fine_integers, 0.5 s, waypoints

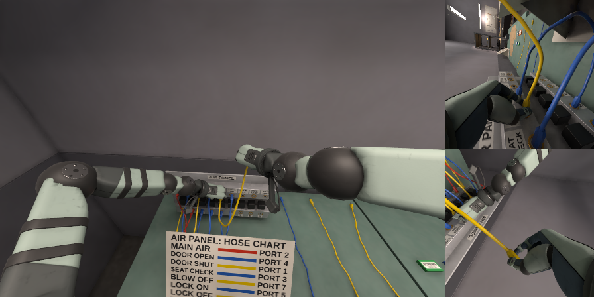R 499 -36 1302, 73 -19 -66, 37 92 14, 2, tips 14 29 104, 14 51 105, 6 38 52, -9 37 47. L 559 66 1036, 52 -10 -85, 2 99 -11, 0, tips 15 -32 104, 13 -51 105, 6 -38 53, -9 -36 47. Base. Camera 138 9 1597, 81 9 -57, 11 -99 0
49866,-3579,130163,5057,22343,-336,240,1380,2936,10444,1381,5070,10521,580,3800,5223,-852,3656,4696,55871,6598,103600,-92,25916,-1494,31,1499,-3163,10425,1323,-5097,10518,585,-3811,5257,-907,-3594,4671,0,0,0

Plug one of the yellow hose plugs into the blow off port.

50093,-3582,130071,5058,22356,-345,0,1500,3949,10136,1509,4059,10193,579,3752,5255,-850,3616,4694,57088,6928,103644,-195,25833,-1453,0,1545,-6163,8822,2007,-1912,8740,577,-3765,5339,-907,-3597,4663,15,-23,-1
